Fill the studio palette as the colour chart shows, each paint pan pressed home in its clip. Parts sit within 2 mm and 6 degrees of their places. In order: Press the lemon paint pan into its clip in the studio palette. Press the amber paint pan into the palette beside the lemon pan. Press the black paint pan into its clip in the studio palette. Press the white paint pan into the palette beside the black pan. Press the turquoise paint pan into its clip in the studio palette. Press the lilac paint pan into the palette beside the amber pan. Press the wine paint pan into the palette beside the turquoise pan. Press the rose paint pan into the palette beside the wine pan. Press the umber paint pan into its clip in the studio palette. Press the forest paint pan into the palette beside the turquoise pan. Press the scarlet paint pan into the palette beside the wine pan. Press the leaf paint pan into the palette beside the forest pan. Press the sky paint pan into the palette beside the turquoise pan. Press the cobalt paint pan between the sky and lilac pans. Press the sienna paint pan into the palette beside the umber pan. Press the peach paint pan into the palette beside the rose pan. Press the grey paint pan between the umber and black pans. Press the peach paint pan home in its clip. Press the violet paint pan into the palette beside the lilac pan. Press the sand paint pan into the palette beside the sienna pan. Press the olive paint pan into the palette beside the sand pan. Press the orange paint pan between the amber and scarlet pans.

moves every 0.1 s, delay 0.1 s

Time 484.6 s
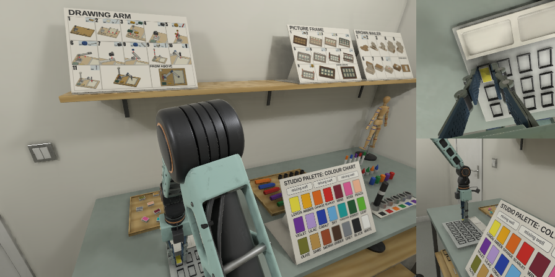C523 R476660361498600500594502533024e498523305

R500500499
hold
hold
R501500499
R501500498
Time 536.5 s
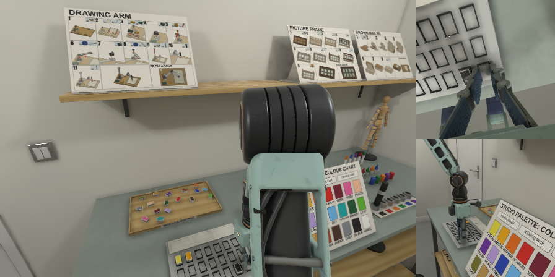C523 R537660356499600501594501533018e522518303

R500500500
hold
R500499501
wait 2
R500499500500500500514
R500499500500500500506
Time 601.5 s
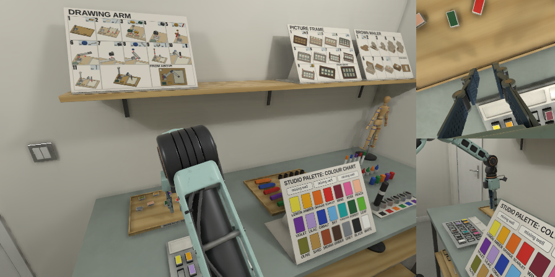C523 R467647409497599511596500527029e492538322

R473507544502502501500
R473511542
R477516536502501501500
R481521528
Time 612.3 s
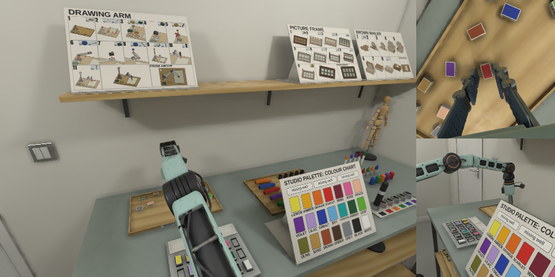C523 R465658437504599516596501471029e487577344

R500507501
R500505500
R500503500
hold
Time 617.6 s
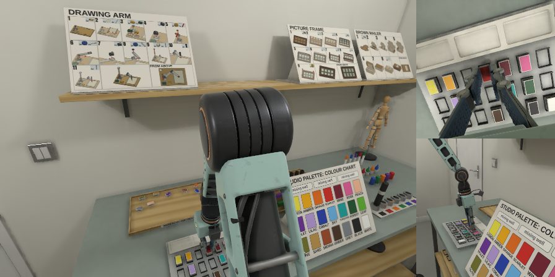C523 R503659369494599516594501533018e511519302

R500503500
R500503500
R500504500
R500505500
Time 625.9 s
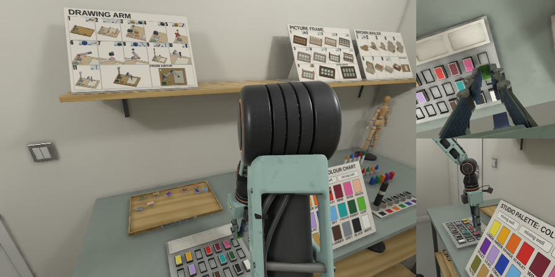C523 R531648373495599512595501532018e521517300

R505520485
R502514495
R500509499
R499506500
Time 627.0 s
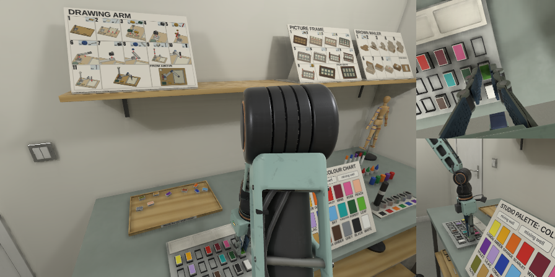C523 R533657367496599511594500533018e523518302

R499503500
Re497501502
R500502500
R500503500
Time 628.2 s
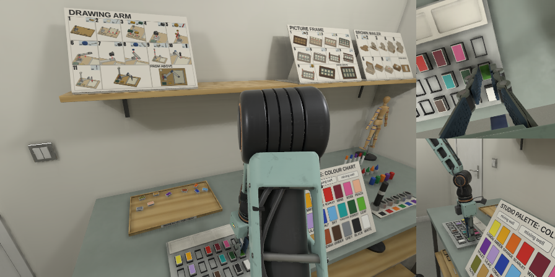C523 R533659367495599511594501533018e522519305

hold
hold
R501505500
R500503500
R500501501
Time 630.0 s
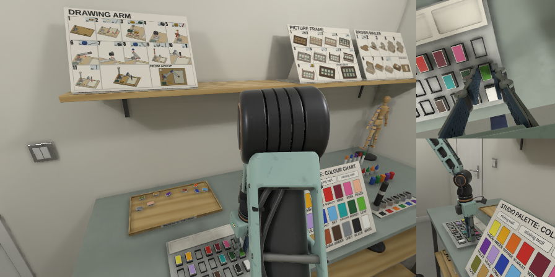C523 R533659367496599511594500533024e522518304

R499488502
R496480512501502500500
R492477524502505500515
R488482535502507500500
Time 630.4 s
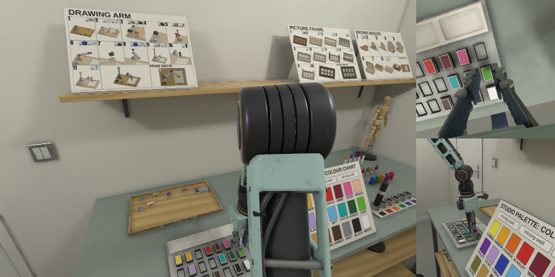C523 R532652371496599512595500531024e521517301

R485488541503508500500
R482492545503509500500
R482493545503509500500
R483495546504509500500
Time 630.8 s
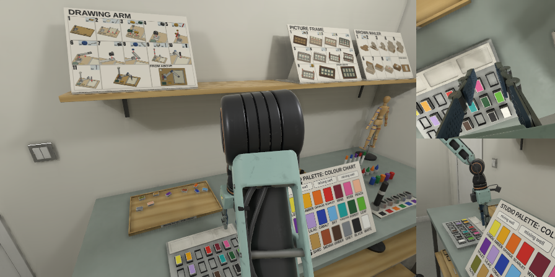C523 R525647389498599516598499519039e517520307

R483497544504509501500
R483497544504509501500
R484498544504509500500
R483499545504509500500
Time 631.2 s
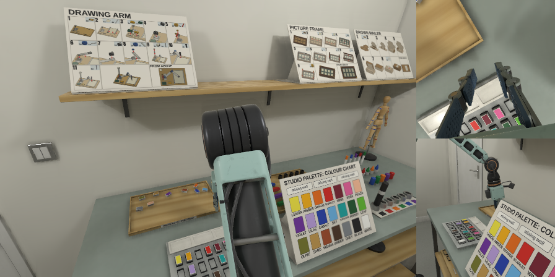C523 R518645408500598521600499505039e511527317

R482500546504509500500
R482501545504509500500
R482502545504509500500
R484502545504509500500
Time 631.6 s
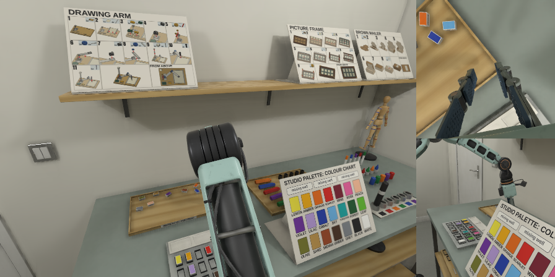C523 R510645428503597525600499491039e504539328

R484503546504508501500
R484507546505508501500
R485511544505509500500
R486517537504507500500
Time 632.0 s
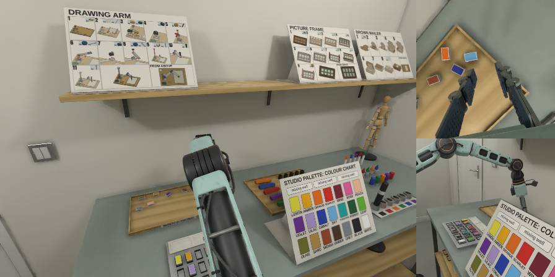C523 R503647448507596529597500477039e500556340

R489521528503504500500
R495519516
R498514506
R500510502
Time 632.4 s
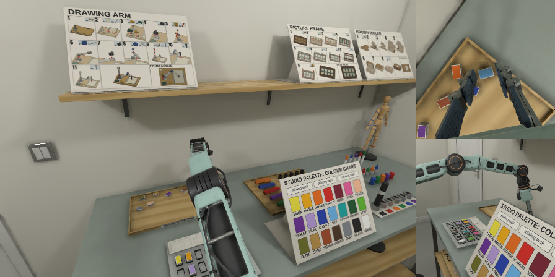C523 R499656457509595531596500472039e501577349

R500508501
R500507501
R500506500
hold
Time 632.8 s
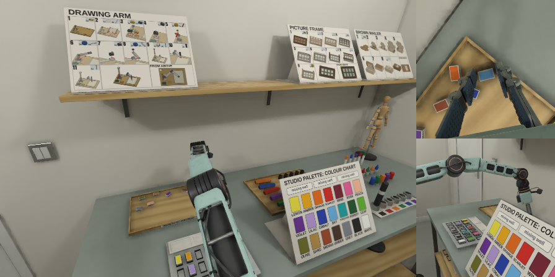C523 R499659458509595531596501472039e501578349

hold
hold
hold
R500500500500500500496
R500499501500500500484
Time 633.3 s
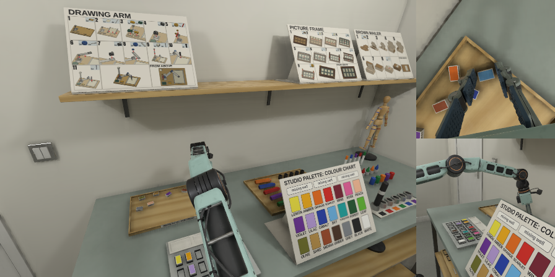C523 R499660458508595531596501472039e501578349

hold
R500500500
hold
hold
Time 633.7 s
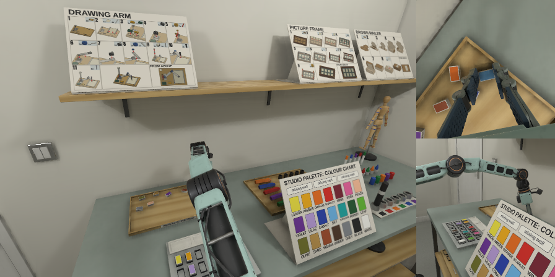C523 R499659458508595531596501472029e501579349

R500500500500500500490
hold
hold
R500494500
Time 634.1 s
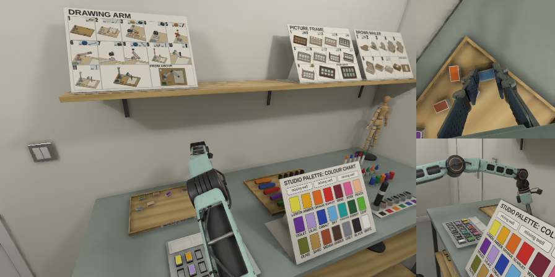C523 R499659458508595531596501472029e501579349

R500488497500501500500
R500480487500504500500
R502476475500507500500
R503477463500510500500e479449471
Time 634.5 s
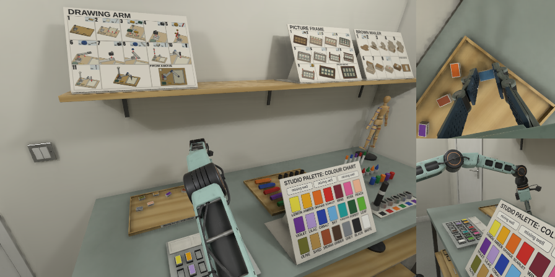C523 R499653454509594531595501468029e499573347

R504484455499513500500
R504490451499514499500
R504493450498514499500
R504496450498514499500
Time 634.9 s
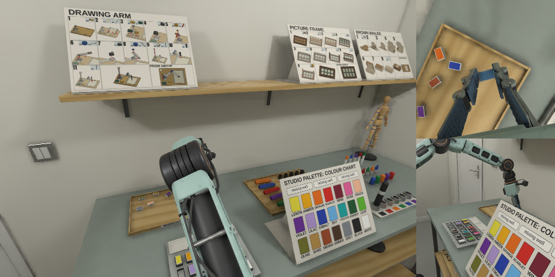C523 R501647437514594530589502453029e491551333

R504497450499514499500
R504497451499514499500
R505497451499514500500
R505498452498514500500
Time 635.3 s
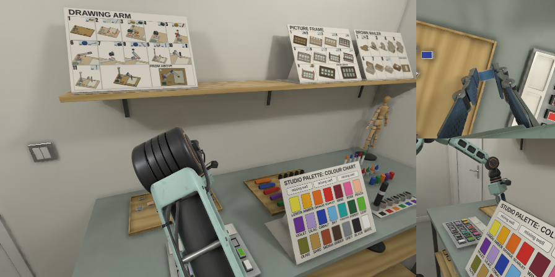C523 R503645412521594526575502434029e485538318

R503499453498514499500
R503499452499515499500
R503500452499514499500
R504501450499514499500
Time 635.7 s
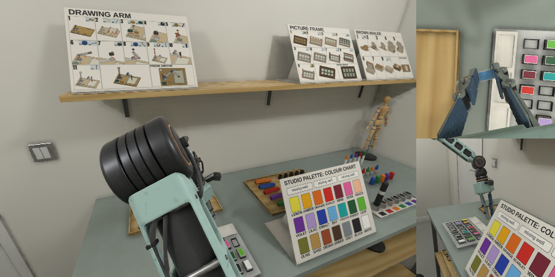C523 R505644390525594521560502420029e482530304

R503503450499514499500e493491470
R503505451499514499500
R503508453499514499500
R503515459499511499500
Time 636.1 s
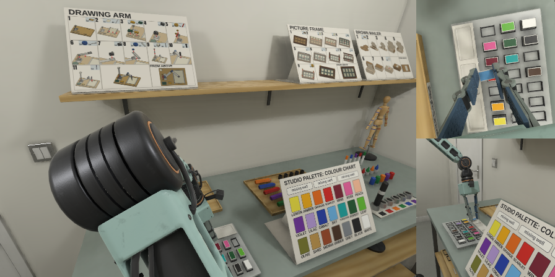C523 R506646368529594515542502409029e481525291

R503521467499507500500
R502520482499503500500
R501515494499501500500
R500509499
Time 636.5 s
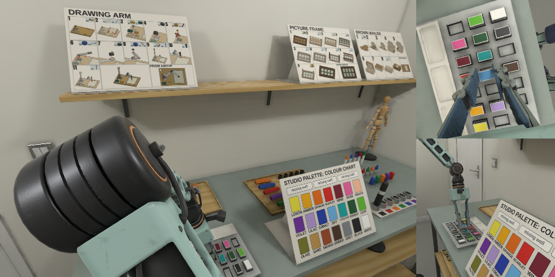C523 R507654356531594512534501406029e478525286

R499505500
R500503499
hold
hold
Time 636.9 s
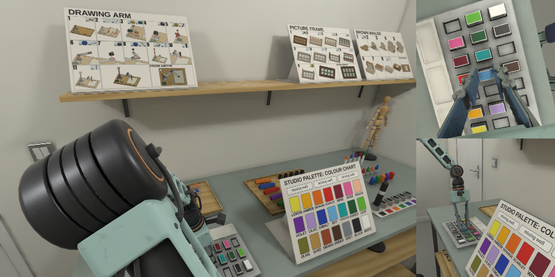C523 R507656356531594511534500406029e477526288

hold
R501500500
R502501499
R501502499
R500502500
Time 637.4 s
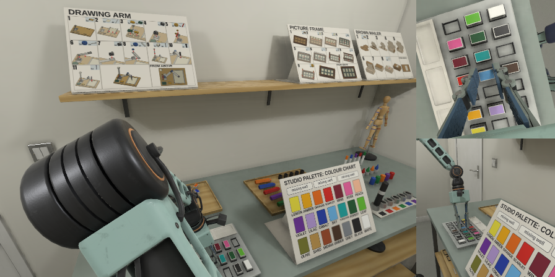C523 R507657355531594511534500406029e477526288

R500502500
R500503500
R500503500
R500503500
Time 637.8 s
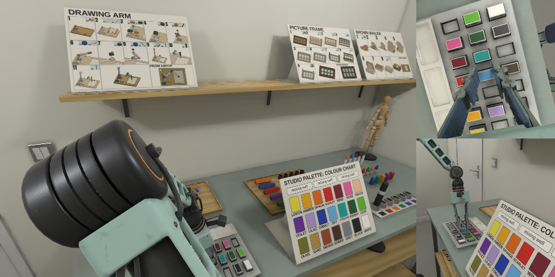C523 R507658355531594511534500406029e477527288

R500502500
R499503500
R499504500
R500505500
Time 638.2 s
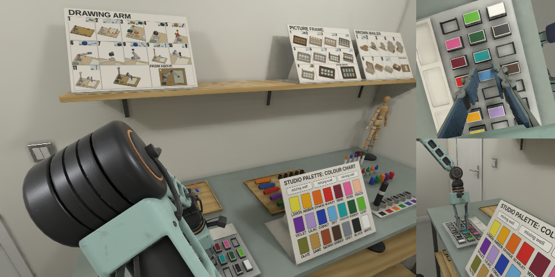C523 R507658356531594512533501406029e476527289

R500506500
R500507500
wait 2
R500505500
R500503500
R500502500
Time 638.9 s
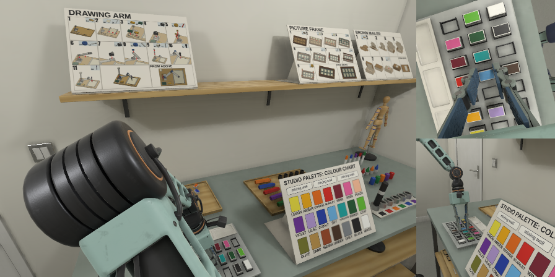C523 R507658356531594512533501406029e476527289

R500501500
R500500500
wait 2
R500500500500500500515
R500500500500500500505
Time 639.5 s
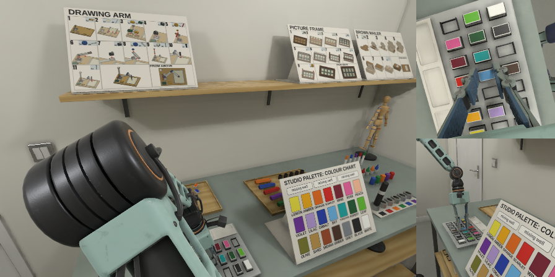C523 R507658355531594512534501406029e476527289

hold
hold
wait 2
R500494501
R500488502500499500500
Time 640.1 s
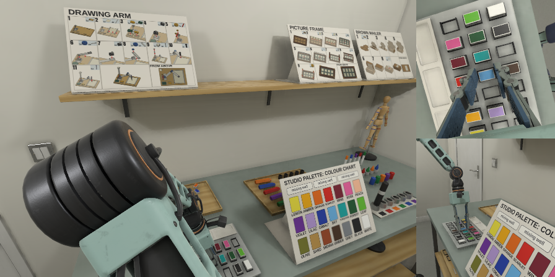C523 R507658355531594512534501406034e476527289

R498483509500495500500
R496481518500490500500
R495484525500486500500
R495489529500483500495
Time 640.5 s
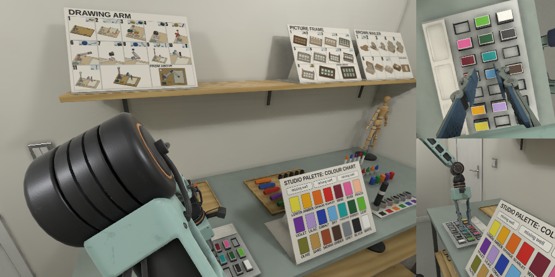C523 R507651360530595514541501409034e480524287

R494493531500482500500
R494495533500481500500
R494496533500481500500
R494496534500481500500
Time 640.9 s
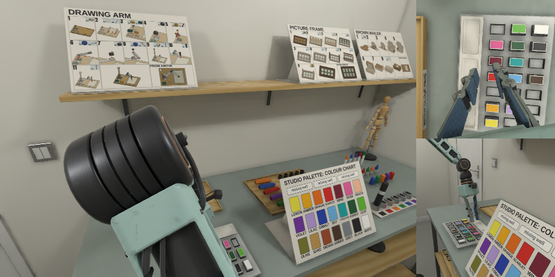C523 R504647374525595521564500423029e484524292

R493496533500482500500
R493497532500482501500
R494498533500481501500
R495499534500481501500
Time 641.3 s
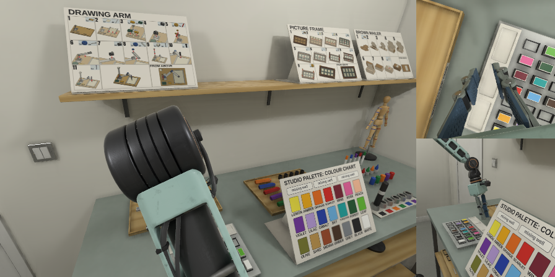C523 R502646387520595526581499441029e487525301

R494499534500482501500
R494499533501482500500
R494499533501481500500
R493500533500481501500
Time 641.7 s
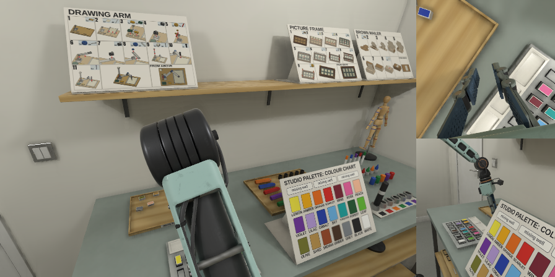C523 R499645404510595530595499469029e492529310

R494500534500482501500
R494500533501481501500
R494501531501481501500
R494501531500482501500
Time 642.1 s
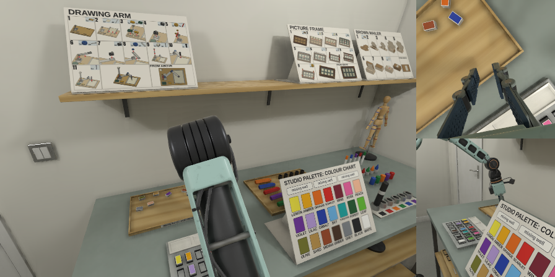C523 R496645418502595531600500494029e499534321

R493503533500482500500
R493503533501481500500
R493503533500481501500
R494504532500482501500
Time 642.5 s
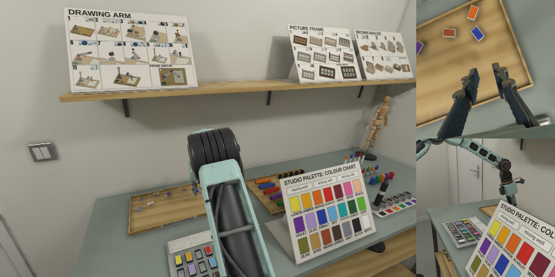C523 R492646434492595529597500526029e504543332

R493507532501482501500
R492509531501482501500
R493514529500486500500
R495519525501490500500
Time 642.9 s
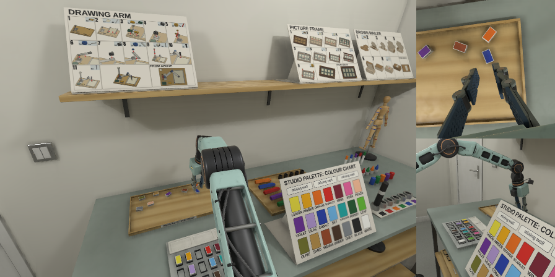C523 R488649448484595525586501551029e510559344

R497519514501495501500
R499514505
R499510502
R500509501
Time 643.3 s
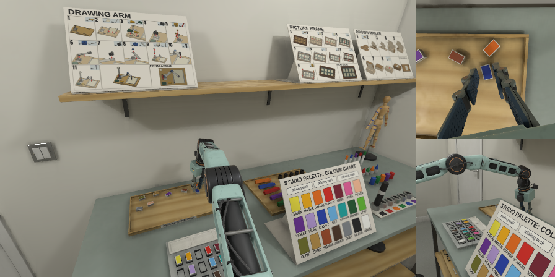C523 R487657455481595523581501559029e510574350

R500507501
R501505501
hold
hold
